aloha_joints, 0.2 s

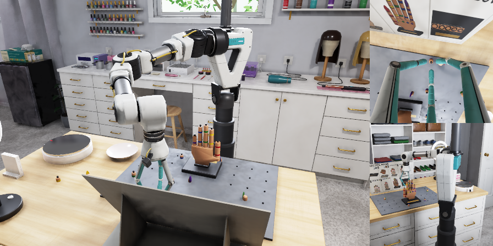R joints 66 72 -72 64 -95 82 -34, 515 -587 59, 0 0 -100, -90 -43 0, 29, tips 0 -21 199, 18 10 200, -18 11 200. Torso joints 446. Base. Camera 1187 -799 611, -83 39 -40, 42 91 -1
[1.158, 1.258, -1.256, 1.117, -1.653, 1.439, -0.602, 0.16, 0.000, -0.021, 0.199, 0.018, 0.010, 0.200, -0.018, 0.011, 0.200, 0.446, 0.000, 0.000, 0.000]

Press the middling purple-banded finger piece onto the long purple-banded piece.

[1.154, 1.260, -1.256, 1.120, -1.650, 1.433, -0.600, 0.16, 0.000, -0.020, 0.200, 0.018, 0.010, 0.200, -0.018, 0.010, 0.200, 0.446, 0.000, 0.000, 0.000]
